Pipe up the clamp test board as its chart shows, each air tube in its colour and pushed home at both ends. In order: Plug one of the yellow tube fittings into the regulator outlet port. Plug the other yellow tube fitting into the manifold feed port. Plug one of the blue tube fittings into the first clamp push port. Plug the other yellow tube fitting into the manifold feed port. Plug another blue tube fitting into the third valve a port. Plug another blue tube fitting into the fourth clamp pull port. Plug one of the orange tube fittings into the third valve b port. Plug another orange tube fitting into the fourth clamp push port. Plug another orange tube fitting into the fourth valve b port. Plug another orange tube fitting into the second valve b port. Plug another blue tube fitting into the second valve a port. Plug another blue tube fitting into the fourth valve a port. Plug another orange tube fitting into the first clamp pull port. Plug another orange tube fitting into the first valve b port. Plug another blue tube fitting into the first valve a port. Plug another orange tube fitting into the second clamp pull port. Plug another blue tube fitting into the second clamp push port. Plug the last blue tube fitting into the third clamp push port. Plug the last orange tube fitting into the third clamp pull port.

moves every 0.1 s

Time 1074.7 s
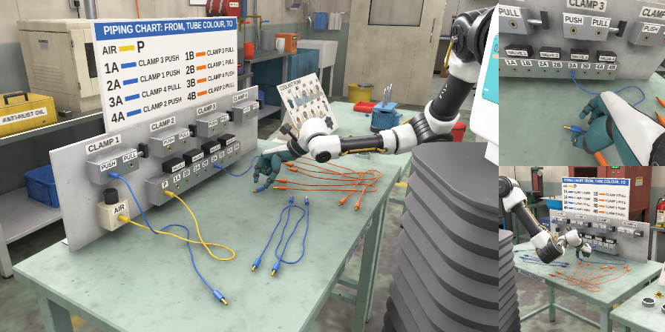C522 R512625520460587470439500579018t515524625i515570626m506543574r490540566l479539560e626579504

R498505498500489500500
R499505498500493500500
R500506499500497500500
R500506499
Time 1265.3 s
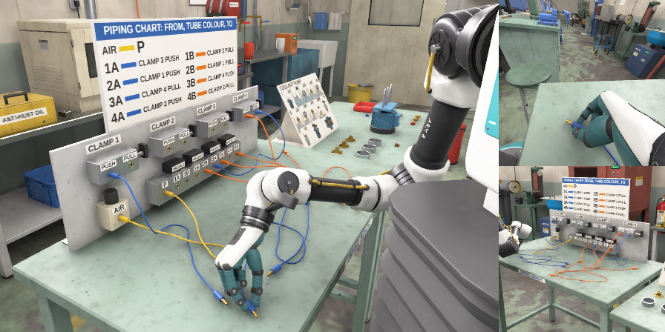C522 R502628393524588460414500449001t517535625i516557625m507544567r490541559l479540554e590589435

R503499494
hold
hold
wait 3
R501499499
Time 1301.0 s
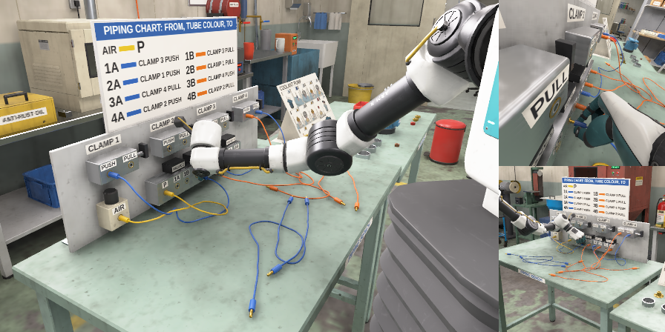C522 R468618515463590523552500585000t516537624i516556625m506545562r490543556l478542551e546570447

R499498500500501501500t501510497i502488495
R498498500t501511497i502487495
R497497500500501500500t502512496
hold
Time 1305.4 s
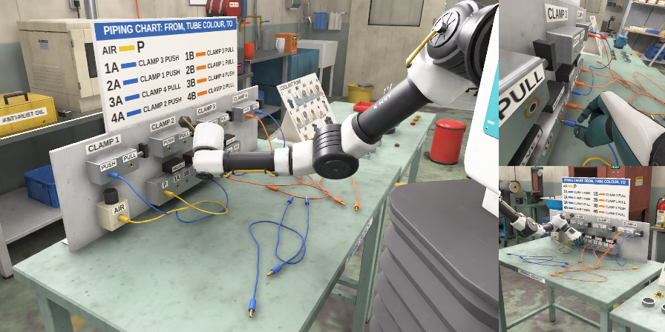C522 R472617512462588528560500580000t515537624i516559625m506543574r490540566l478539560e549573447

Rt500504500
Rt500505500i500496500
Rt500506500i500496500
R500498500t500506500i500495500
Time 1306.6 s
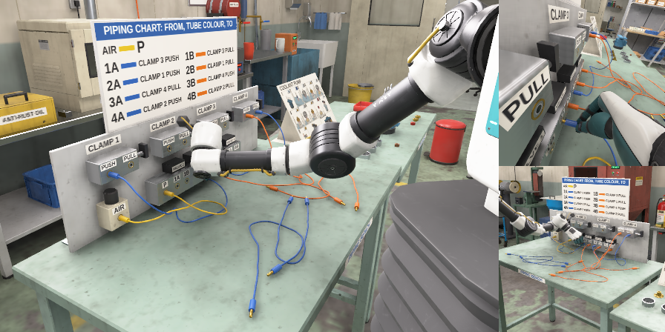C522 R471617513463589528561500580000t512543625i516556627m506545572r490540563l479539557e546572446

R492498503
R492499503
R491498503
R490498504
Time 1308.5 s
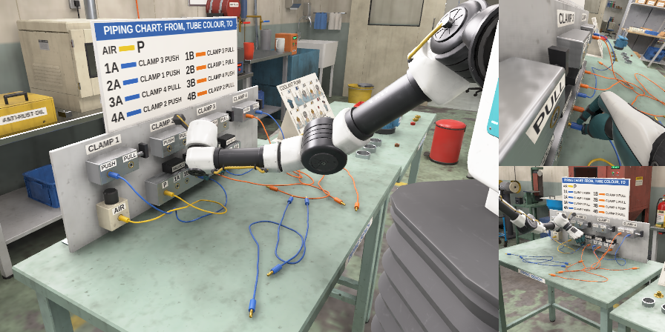C522 R468616515464589528561500579000t500544623i516555626m506546568r490541560l478541554e541569445

hold
R495501499
R497501498m500498501r500500501l500500501
R499502497t516512499i502487496
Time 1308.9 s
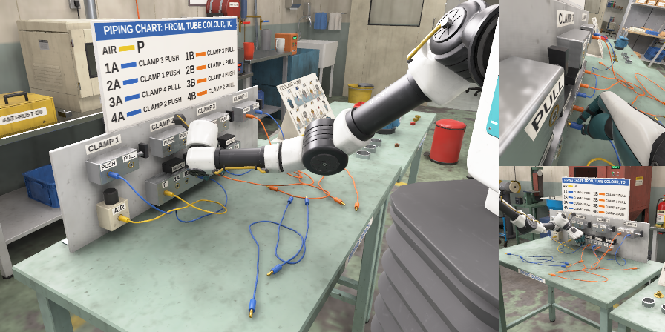C522 R468616515463589528561500580000t500544623i516556627m506545569r490541561l479540555e542569445

R501502497t515511499i501489496
R502502496
R503501495t513514497i501487495
R503501495t512515496i502486495m500499499
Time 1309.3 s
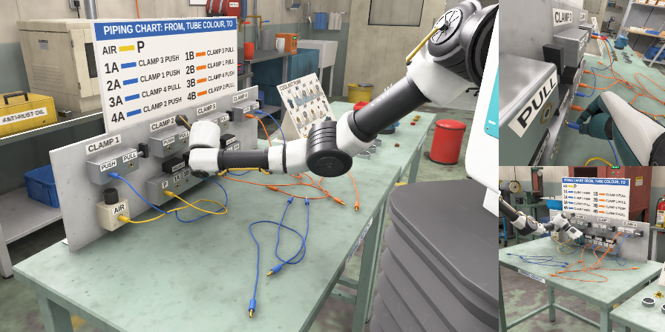C522 R469616514463588528560500580000t505543624i516556626m506544570r490541561l479540556e545571446

R502501496t511516496i502485495
Rt510517495i503484494r500500499l500500499
Rt510518495i503483494m500500499
Rt510519494i503482493
Rt510520493i503481492m500499498r500500499
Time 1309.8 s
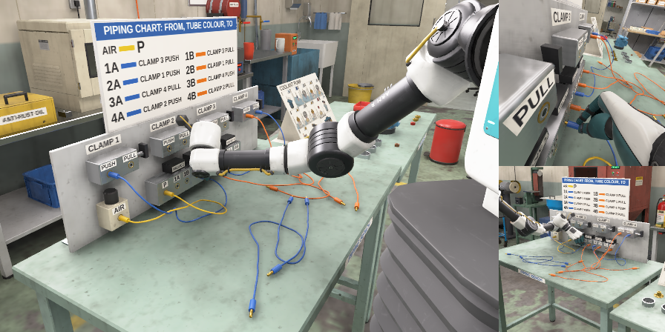C522 R470616514462588528560500580000t507544624i516555626m506545569r490541561l478540555e546571446

R501501497499499500500t510517495i503483494m500499499
R502501496499498500500t509505499i501494497m500499501r500500502l501500502
R503500496500498500500t508489500i499505499m500500502l500500502
R504501496t507487500i498510499m500500502
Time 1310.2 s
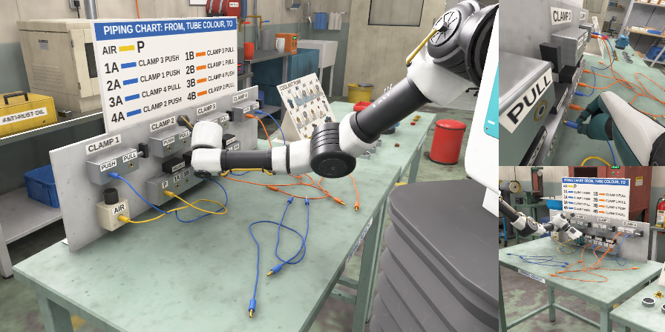C522 R470617513462589527559500581000t510541625i517557626m506544569r490541562l479540556e548572447

R504500497t506486499i498509499m500500502r500500502l500500502
R505499498m500500502
R504498498t500496500i499502500m500500502r500500502l500500502
Rt499500500m500500502r500500502
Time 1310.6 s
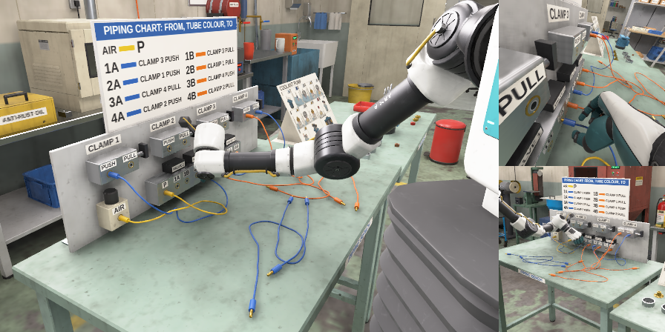C522 R471617512462588527559500581011t516528624i515565625m506544572r490541564l479540558e550573447

R502498499i500499500
Rt500501500i500499500m500500501r500499502l501499501
Rm500499501
Rt500505500i500496500
Rm500500501
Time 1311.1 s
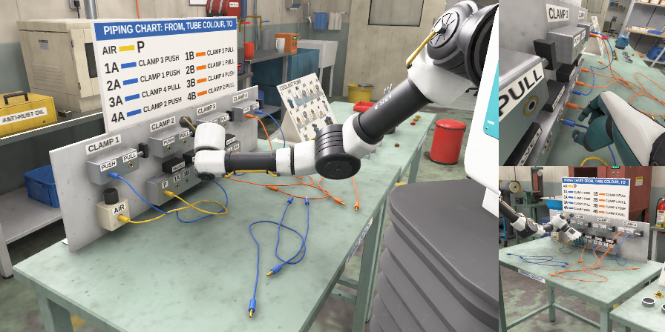C522 R472617512462588527559500581007t515531624i515563625m506543574r490540566l479539560e550573447

R501497499i500495500
Rt500504500i501495500
Rt500504500i501495500
Rt500504500i501495500
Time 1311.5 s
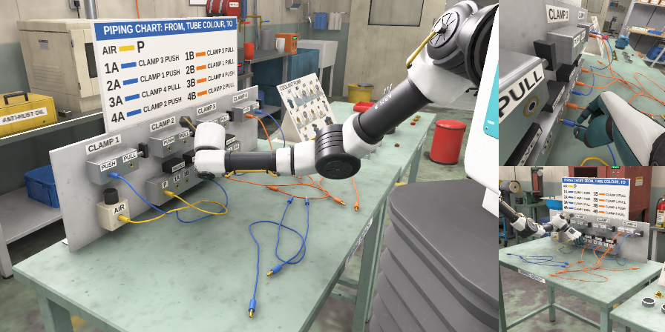C522 R472617512462588527559500581000t515536624i516557625m506544574r490540566l479539560e550573448

Rt500504500i500495500
Rt500504500i500495500
Rt500504500i501495499
Rt500505500i501494499
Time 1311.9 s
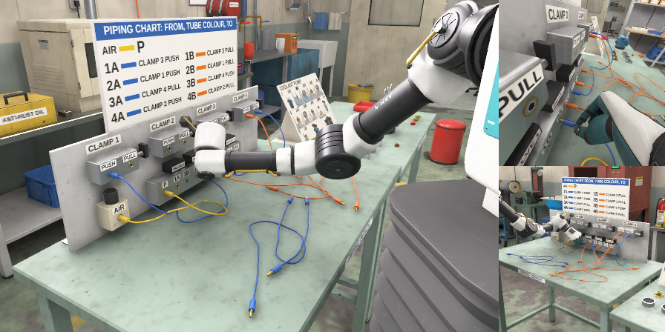C522 R472617512462588527559500581000t515539625i516553626m506544574r490540566l479539560e550573448

Rt500506500i501494499
Rt500507500
Rt500507499i501494498
Rt501513495i502488496m500500499r500500499l500500499
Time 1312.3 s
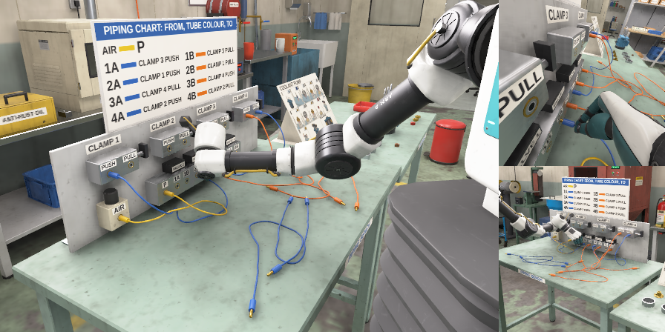C522 R472617512462588527559500581000t515541626i517550625m506544574r490540566l479539560e550573448

Rt503527490i504477489m500500497r500500497l500500498
Rt504535484i506470483l500500497
Rm500500497r500500497
Rm500500497r500500497l501500497
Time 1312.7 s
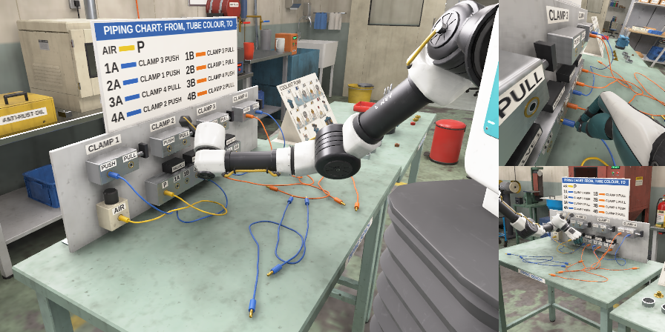C522 R472617512462588527559500581000t509547624i518545624m506544571r490540563l479539557e550573448

Rm500500497r500500497
Ri505477486m500500497r500500497l501501498
Rt510527488m500500497r500500497l500500498
Rt510526488l500500498
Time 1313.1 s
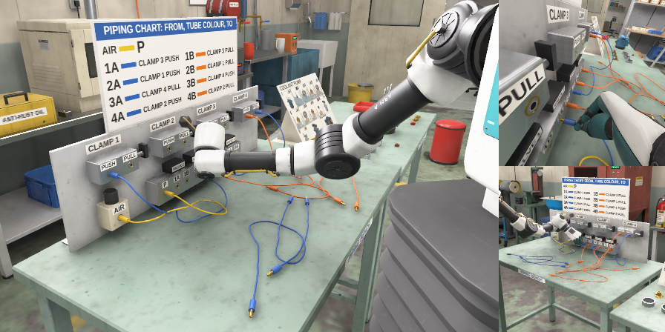C522 R472617512462588527559500581000t508550623i519541622m506546569r491540559l479539554e550573448

Rm500500497r499501497l500500498
Rm500500497
Rl500501499
Rm500500497r500501499
Rl500501499
Rr500501499l500501499
Rr500501499
Rr500502499l500501500
Rl500501500
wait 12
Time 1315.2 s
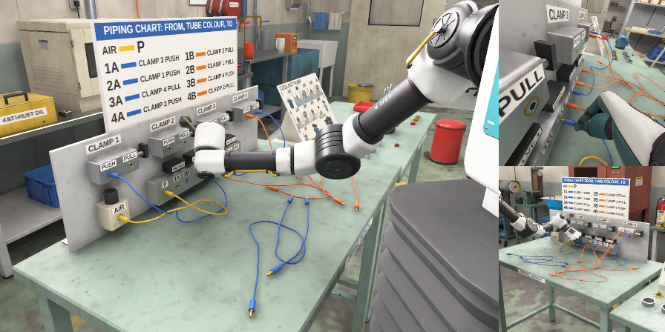C522 R472617512462588527559500581000t508550623i519540621m506547567r490543556l478542551e550573448

hold
hold
hold
hold
Ri504481488
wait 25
Rt510525489i504482489
Rt509513494i502492495m500498500r500499502l500499501
Rt507493500i498511502m500499502r500498507l501498505
Rt507481502i497521504m500497506l501498506
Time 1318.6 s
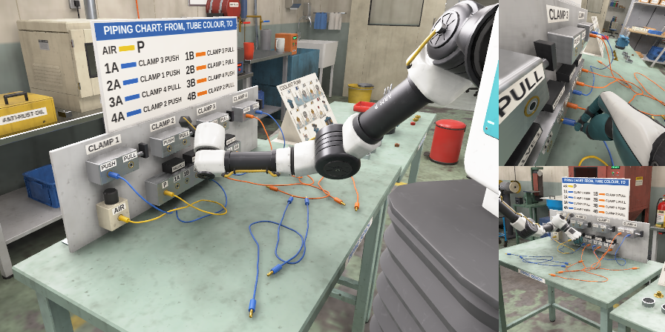C522 R472617512462588527559500581000t508549622i519541620m506546568r490541560l478540554e550573448

Rt507480502i496524505m500498504l500499504
Rt509476503m500499504r500500502
Rt507486501i498515503m500499502r500500502l500500502
Rt501497500i498513502
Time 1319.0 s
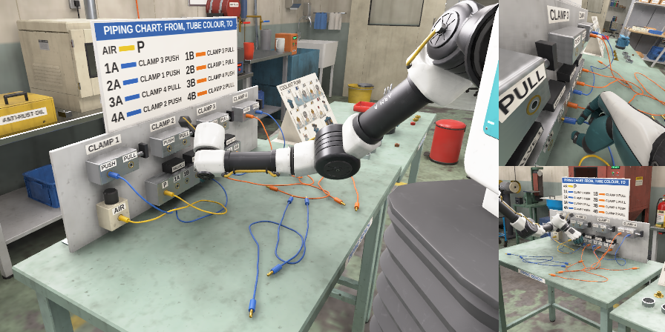C522 R471617512462588527559501581009t516526624i517556623m506544574r490541564l478540557e550573447

Rt499502500i498514502r500500502
Ri497515503l500500501
Rt499502500i497515503r500499501
Ri499503501r500499501
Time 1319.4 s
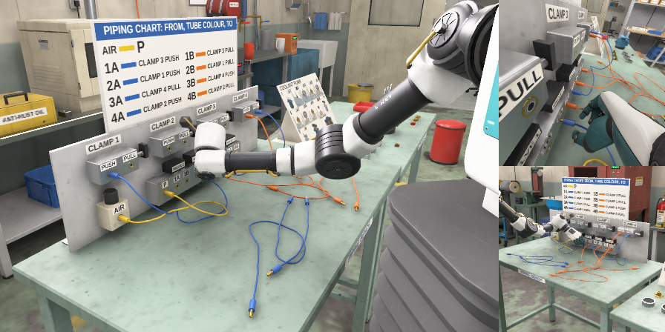C522 R472617512462588527559500581013t515529624i514571626m506544574r490541565l478540559e550573448

Ri501496499l501499501
Ri501494499
hold
hold
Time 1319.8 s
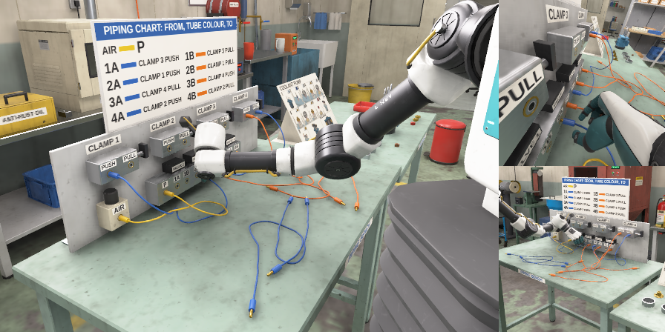C522 R472617512462588527559500581010t515529624i515565625m506544574r490540566l479539560e550573448

hold
Ri500499500
R501499499
hold
R500499499
hold
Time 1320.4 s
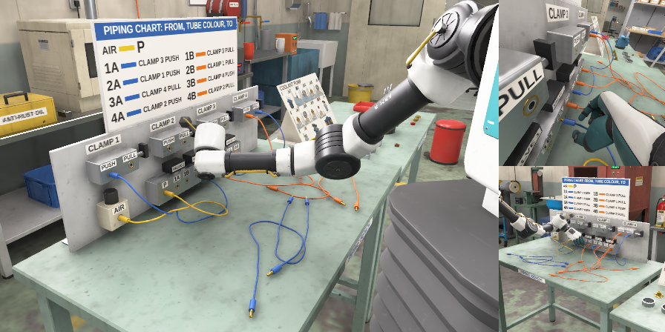C522 R472617512462588527559500581010t515529624i515565625m506544574r490540566l479539560e550573447

hold
hold
Rt500504500i500496500
R502498499
Rt500504500i500496500
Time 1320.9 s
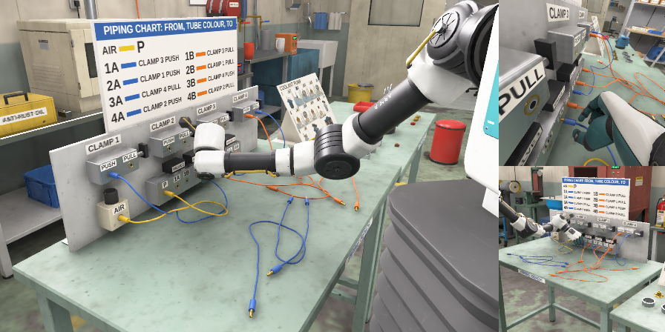C522 R472618512462588527559500581006t515532624i516562625m506544574r490540566l479539560e550573447

Rt500504500i500495500
hold
Rt500504500i501495500
Rt500504500i501495500
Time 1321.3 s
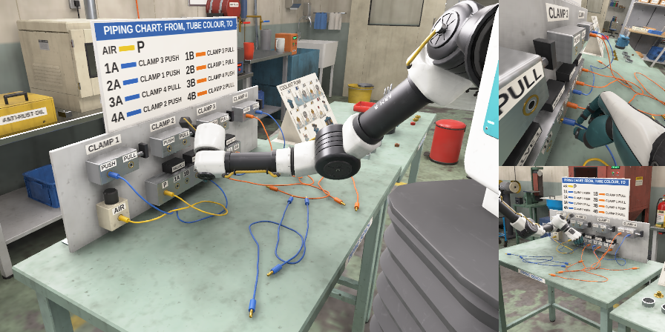C522 R472618512462588527559500581000t515536624i516557626m506544574r490540566l479539560e550573447

Rt500504500i501495500
Rt500504500i501495500
Rt500504500i501494499
Rt500505500i501494498
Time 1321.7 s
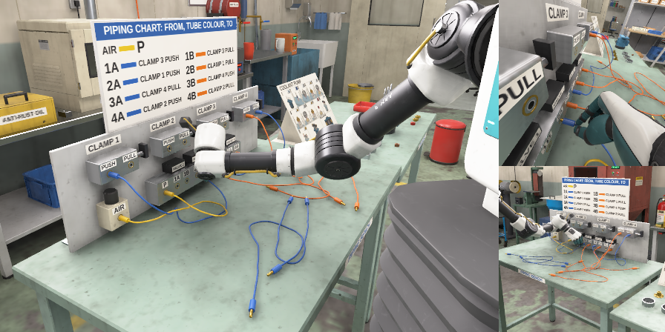C522 R472617512462588527559500581000t515539625i517553626m506544574r490540566l479539560e550573447

Rt500507500i501494498
Rt500507499i500497499
Rt500507499i500499500
Rt501513495i501488496m500500499r500500499l500500499
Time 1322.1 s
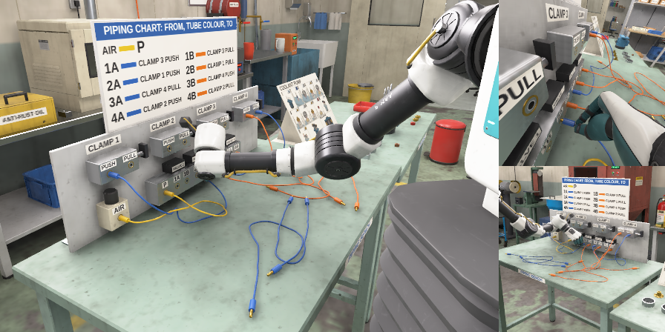C522 R472617512462588527559500581000t515541626i517553626m506544574r490540566l479539560e550573447

Rt503523490i504477490m500500497r500500497l500500497
Rt504532485i506468483
Rm500500497r500500497l501500497
Rm500500497r500500497l501501497
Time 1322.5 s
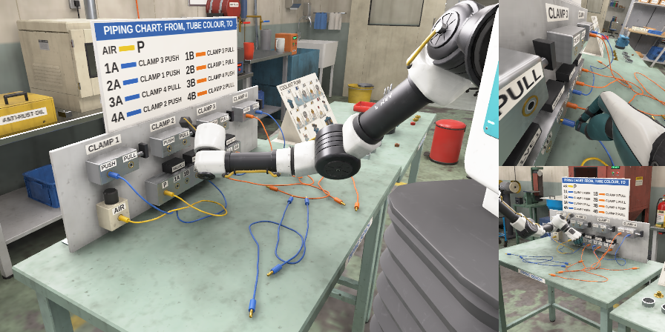C522 R472617512462588527559500581000t515545624i517551626m506544571r490540563l479539557e550573447

Rm500500497
Rt503525489i505474487m500500499l500500499
Rt502508496i502490495m500500502r500500502l500500502
Rt501491499i499509500m500500505l500500503
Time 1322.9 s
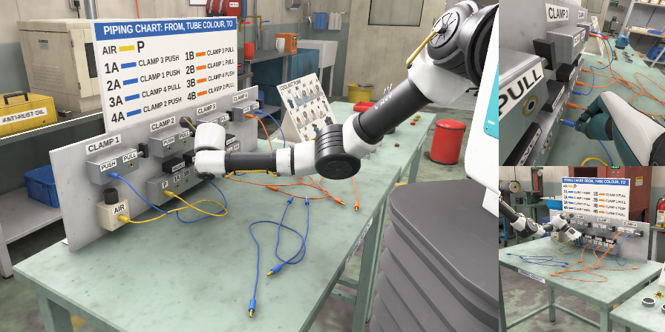C522 R472617512462588527559500581000t515544624i517551625m506544570r491540562l479539556e550573447

Rt500486500i498512500m500500505l500500503
Rt501484500i498513500r500500502
Rt500487500i498507500r500500502l500500502
Rt500496500i499502500
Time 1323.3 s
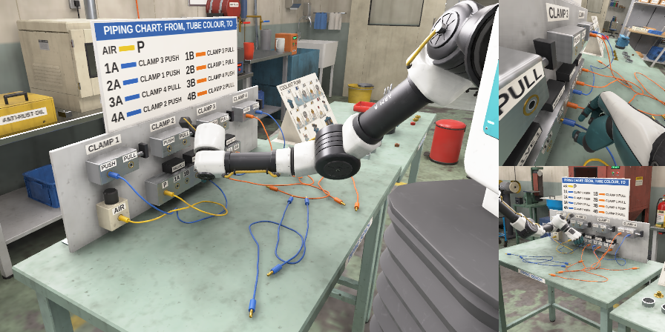C522 R472618512462588527559500581010t515528624i515563625m506544574r491540565l479539558e550573447

Rt500501500r499500502
Rl500500501
Rr500500501
hold
R501498500
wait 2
Ri500499500
Rt500504500i501495500
